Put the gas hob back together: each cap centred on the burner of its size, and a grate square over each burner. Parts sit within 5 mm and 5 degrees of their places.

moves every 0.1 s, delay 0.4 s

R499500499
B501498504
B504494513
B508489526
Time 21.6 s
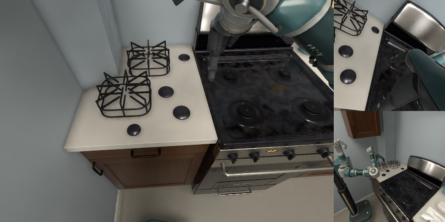C552 R530564338500600500516500599096t515488623i521606624m504606625r487607622l472604602e596555293 E510552

B512483539
B515478550
B519474560
B521471569
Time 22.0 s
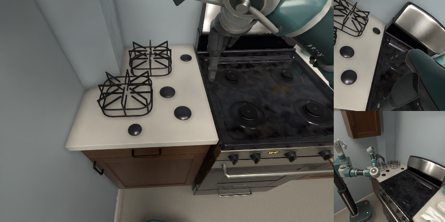C552 R531564338500600500516500599096t515488623i521606624m504606625r487607622l472604602e597555292 E510552

R497499499 B524468575
B525467578
B525466579
B525467579
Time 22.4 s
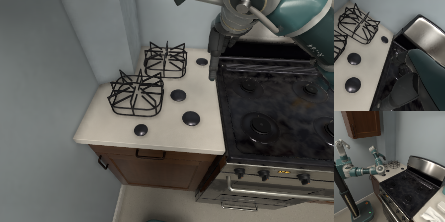C552 R531564338500600500516500599096t515488623i521606624m504606625r487607622l472604602e597555290 E510552

B524468576
B522471570
B519474562
B516477553
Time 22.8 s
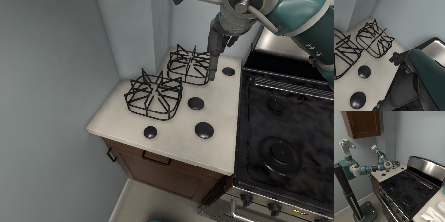C552 R530564338500600500516500599096t515488623i521606624m504606625r487607622l472604602e596555289 E510552

B513481542
B509487530
B505493517
hold
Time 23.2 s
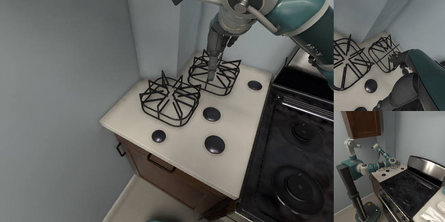C552 R530564338500600500516500599096t515488623i521606624m504606625r487607622l472604602e596555290 E510552

hold
hold
hold
hold
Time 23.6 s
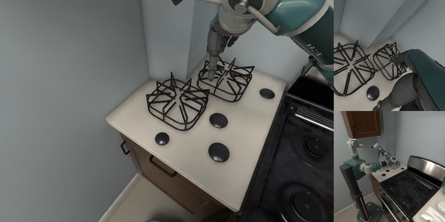C552 R530564338500600500516500599096t515488623i521606624m504606625r487607622l472604602e596555292 E510552

hold
hold
hold
E493500
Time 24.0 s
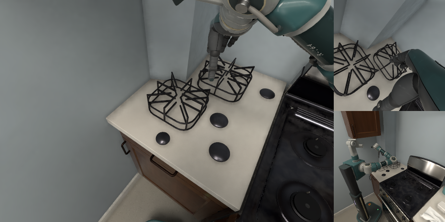C552 R530564338500600500516500599096t515488623i521606624m504606625r487607622l472604602e596555293 E510552

E471500
E438500
E405500
E383500
E379500
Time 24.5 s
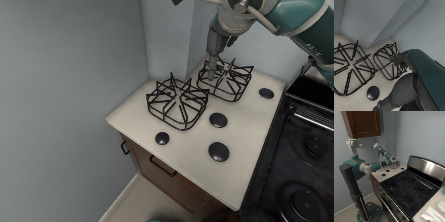C552 R529564338500600500514500599096t515488623i521606624m504606625r487607622l472604602e596555294 E509552

E395500
E428500
hold
hold
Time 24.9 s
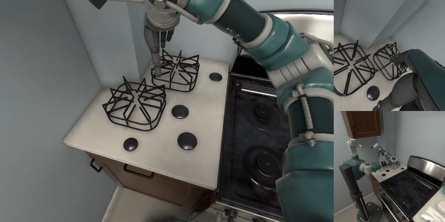C552 R487564340500600500476500597096t515488623i521606624m504606625r487607622l472604602e565555324 E487552

hold
hold
hold
hold
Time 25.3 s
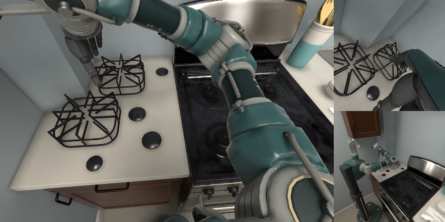C552 R455564330500600500448500585096t515488623i521606624m504606625r487607622l472604602e534555338 E470552

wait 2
R499501498499501501500
R498503497497501502500
R497504495496502504500e504502500
R495505494494503505500e505503500
R494507492492504506500e506503500
R493509490490505507500e507505500
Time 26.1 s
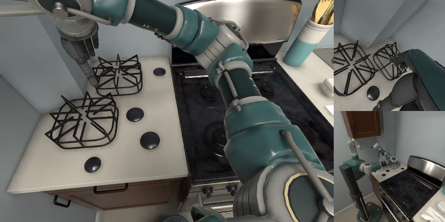C552 R453564329499600499448500585096t515488623i521606624m504606625r487607622l472604602e533555338 E469552

R493510489488507509500e509508500
R492511488486508510500e508509499
R491512486484509510500e509508499
R491511484481510510500e510508499
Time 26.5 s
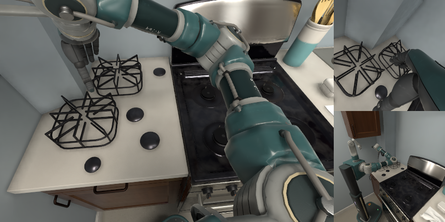C552 R451567327493599490451505587096t515488623i521606624m504606625r487607622l472604602e535557338 E469552

R491512483478512511500e514511499
R491511482476514511500e515512499
R492510481474516510500e513512498
R492509481471517509500e516512498
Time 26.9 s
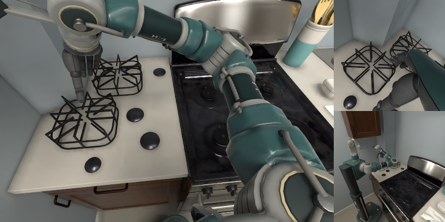C552 R448572322478594473460517590096t515488623i521606624m504606625r487607622l472604602e538560338 E469552

R493507481468519509500e518510497
R494506481466520508500e518512496
R495504482463522506500e516512495
R495503483460523504500e517512495
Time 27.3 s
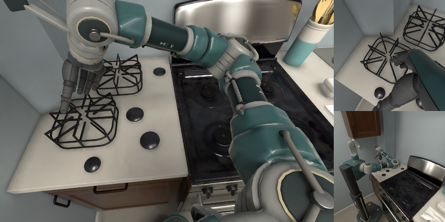C552 R443575314458575450473543586096t515488623i521606624m504606625r487607622l472604602e543564338 E469552

R495499483457523503500e518511495
R494488481452522503500e516510495
R490468478445521505500e512507496
R487449477439518507500e508503498
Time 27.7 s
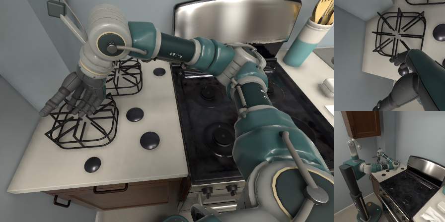C552 R440577306434540437489578561096t515488623i521606624m504606625r487607622l472604602e549569336 E469552

R488437482435515507500e504502499
R492433491433512505500e503502499
R495434502431510502500e501504499
R498440513429508500500e499506498
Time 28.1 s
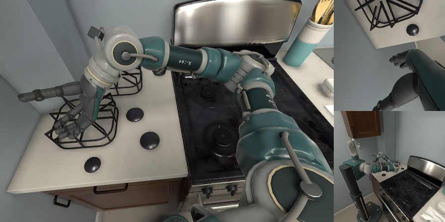C552 R436569299414495449496600498096t515488623i521606624m504606625r487607622l472604602e555572335 E469552

R499448521427505499500e501507499
R500457528427503498500e500506499
R499468531431502497500
R496480529438502497500
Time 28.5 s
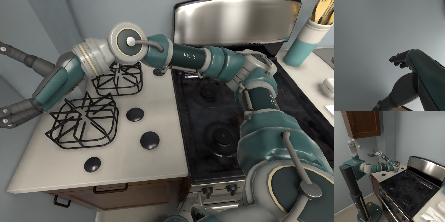C552 R433541297408462492484555418096t515488623i521606624m504606625r487607622l472604602e556572335 E469552

R492493526444504496500
R489506523449505493500
R485519515451505490500
R480532502453504486500
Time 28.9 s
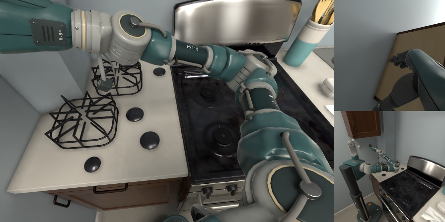C552 R432524310407482531478459411096t515488623i521606624m504606625r487607622l472604602e556572335 E469552

R476545490456503482500e477490505
R479551483460504480500e479483505
R485554480464507479500e478482504
R494555480468510478500e479481503
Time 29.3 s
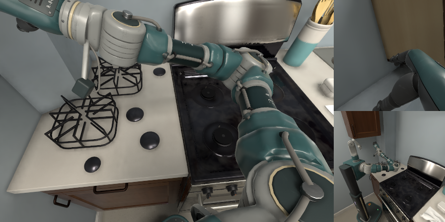C552 R428528321409521536466412466096t515488623i521606624m504606625r487607622l472604602e552571336 E469552

R501555481473512477500e482480503
R507552484477513477500e483481502
R512548485481514477500e482483501
R518545487485515478500e484483501
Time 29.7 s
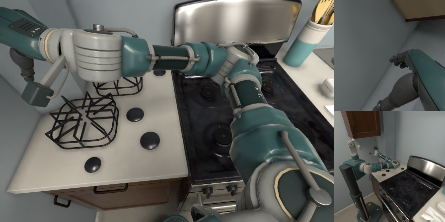C552 R421550315423562517442422521096t515488623i521606624m504606625r487607622l472604602e543566337 E469552

R521539489488515479500
R523534491491515480500
R524528494494515482500e487481498
R524523496497513484500e491477498
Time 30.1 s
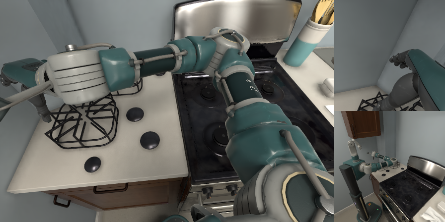C552 R424573308450586502429457556096t515488623i521606624m504606625r487607622l472604602e535558338 E469552

R523518497499512486500e492481498
R521515497499510487500e493490499
R518511498500509489500e492492498
R515509499501507491500e495494499
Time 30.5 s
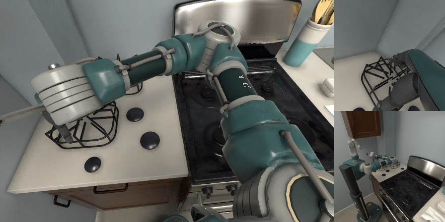C552 R435589305476597497435486575096t515488623i521606624m504606625r487607622l472604602e529553338 E469552

R511506499501505494500e497496499
R507503499501504496500e497497499
hold
R500500498
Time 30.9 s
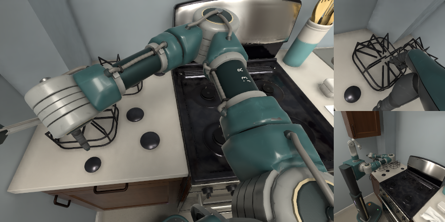C552 R445596305493600499447497585096t515488623i521606624m504606625r487607622l472604602e526548337 E469552

R500500498500500499500
hold
hold
hold
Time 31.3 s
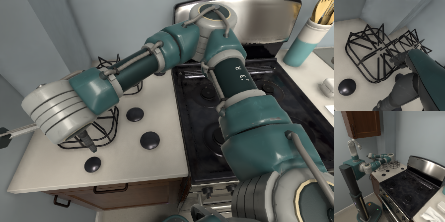C552 R449598305499600500452500588096t515488623i521606624m504606625r487607622l472604602e524546337 E469552

hold
R499499497
hold
hold
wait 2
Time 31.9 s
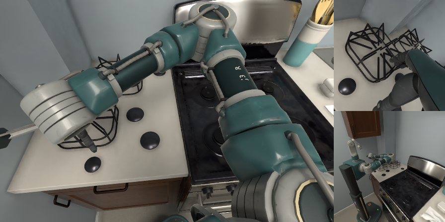C552 R449598305500600500452500588096t515488623i521606624m504606625r487607622l472604602e524546337 E469552

Ri499500500m500487500r500495501
Ri496500500m500461491r500472499l501485506
Ri495500500m501443468r501440477l505454502
Ri495500500m502453454r502441452l507437478
Rm502477460r504466447l506452454
Rr502492467l504480458
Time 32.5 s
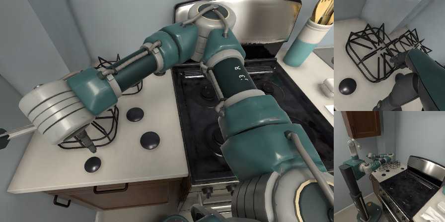C552 R449598305500600500452500588096t515488623i521606624m504599625r488604622l472604602e524546337 E469552

Rm500499493r500500488l501499480
Rm500500498l500501493
Rm500500499r500500499l500501497
hold
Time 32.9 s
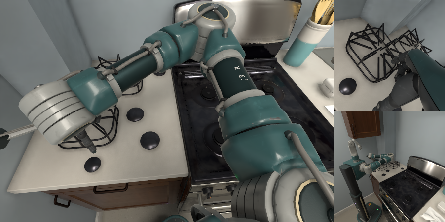C552 R449598305500600500452500588072t515488623i515605624m506544578r490540572l478537573e524546337 E469552

R499501498t500503501i500496501
R495507494i500494502l501500499
R489515489t500509502i500486503m500500498r500500498l501500498
R482526483t500503501i500492501m500499500r500500499l501500499
R478534479t500507500i500494499m500500501r500500501
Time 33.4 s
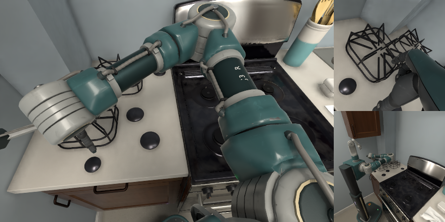C552 R449598305500600500452500588072t515488623i515605624m506544575r490540566l478539560e524546337 E469552

R478541479t500509499i500493493m500500501r500500501l500500501e468524493
R482545483500500501500t500510498i500490489
R490546491t500509494i500494493
R498544499t500506493i500497493e497525497
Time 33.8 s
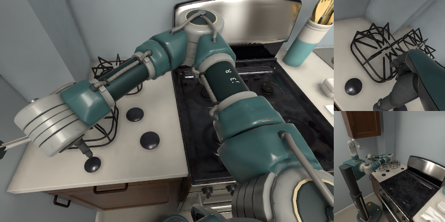C552 R445604301500600500452500588059t515494625i515593627m506544573r490540565l479539559e517550336 E469552

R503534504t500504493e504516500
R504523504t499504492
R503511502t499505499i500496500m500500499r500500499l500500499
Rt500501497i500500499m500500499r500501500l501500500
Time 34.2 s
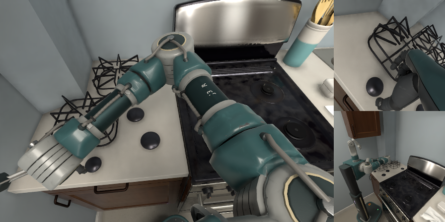C552 R438622295500600500452500588043t516505623i515583617m506544575r490540566l479539560e507561332 E469552

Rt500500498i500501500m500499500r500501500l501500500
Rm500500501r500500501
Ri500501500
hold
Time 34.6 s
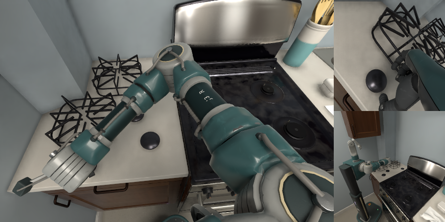C552 R439633297500600500452500588036t515511614i515581613m506544574r490540566l479539560e508566332 E469552

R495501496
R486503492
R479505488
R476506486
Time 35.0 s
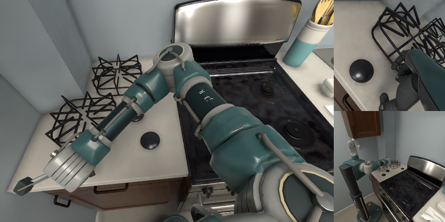C552 R439633297500600500452500588036t515512612i515582613m506543575r490540566l479539560e508566332 E469552

R480509488e480505490
R489513494
R497514498
R501514499
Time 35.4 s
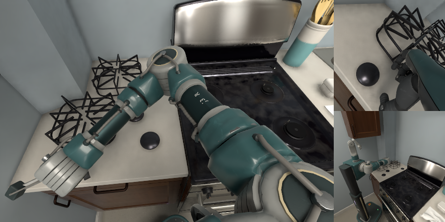C552 R434634294500600500452500588036t515512612i515582613m506544575r490540567l479539560e503568330 E469552

R501511498
R500507498
R500507499t501505495i501495495
R500507499t502510495i502489495
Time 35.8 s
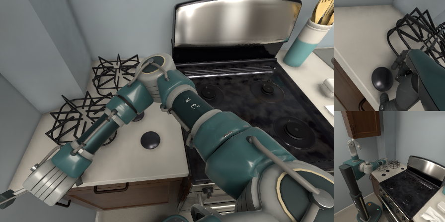C552 R429639292500600500452500588036t515511612i515582613m506544575r490540567l479539560e498571327 E469552

Rt502510497i501491498
Rt501503500i501497499m500500499r500500499l500500499
R500502498t500504500i500497499m500500497r500500497l500500498
R500503498t501507498i501493498l500500497
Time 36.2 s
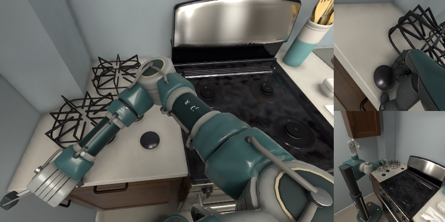C552 R428641292499600500452500588035t515513610i515582611m506544575r490540567l479539560e497572327 E469552

Ri501492498m500500497r500500497
Rt501508498m500500497r500500497l500500497
Ri501491498m500500497r500500497
Rt501509498m500500497r500500497l500501498
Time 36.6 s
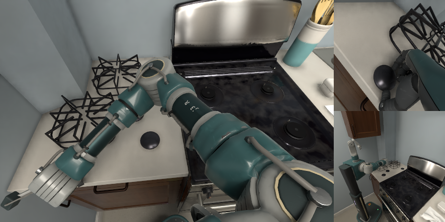C552 R429642291499600500452500588028t515517607i516577608m506544574r490540565l479539559e498573327 E469552

Rt501510498i501490497m500500497l500501498
Rt501505499i501494499m500500499l500500499
R501500499t500501500i500499500m500500501r500500501l500499501
R501497499t500499500i500501500m500500502
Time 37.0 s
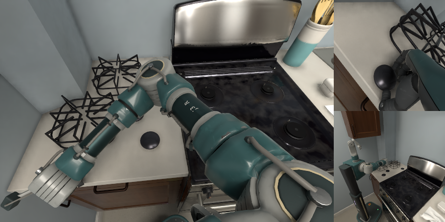C552 R429642291499600500452500588027t515518607i516577608m506544570r490540561l479539555e497573327 E469552

R500493499t500498500i500502500
R500486499t500499500i500501500
R500477499t500499500i500501500e500484503
R500477499t499495505i499504505m500500502r500500502l500500502e500484503
R500487499m500500503r500500503
